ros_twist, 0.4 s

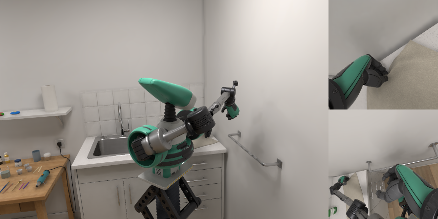R 180 351 1311, -71 45 -54, 70 39 -60, 21, tips 15 22 124, 15 72 125, 6 44 74, -10 40 66, -22 39 60. L -206 854 927, -17 12 -98, -53 -85 -1, 0, tips 15 -38 125, 21 -53 126, 4 -49 126, -13 -47 122, -28 -49 109. Camera 705 -942 1689, -59 77 -24, 80 60 -5

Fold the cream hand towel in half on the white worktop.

right_twist: {linear: {x: 0.000, y: 0.000, z: 0.000}, angular: {x: 0.00, y: 0.00, z: 0.00}}
right_gripper: {position: 0.021}
right_thumb: {thumb_x: 0.000, thumb_y: 0.000, thumb_z: 0.000}
right_index: {index_x: 0.000, index_y: 0.000, index_z: 0.000}
right_middle: {middle_x: 0.000, middle_y: 0.000, middle_z: 0.000}
right_ring: {ring_x: 0.000, ring_y: 0.000, ring_z: 0.000}
right_little: {little_x: 0.000, little_y: 0.000, little_z: 0.000}
left_twist: {linear: {x: -0.006, y: -0.016, z: 0.040}, angular: {x: 0.28, y: -0.17, z: 0.00}}
left_gripper: {position: 0.000}
left_thumb: {thumb_x: 0.001, thumb_y: -0.004, thumb_z: -0.001}
left_index: {index_x: -0.001, index_y: 0.002, index_z: 0.000}
left_middle: {middle_x: 0.002, middle_y: 0.003, middle_z: -0.001}
left_ring: {ring_x: 0.000, ring_y: 0.000, ring_z: 0.000}
left_little: {little_x: 0.000, little_y: 0.000, little_z: 0.000}
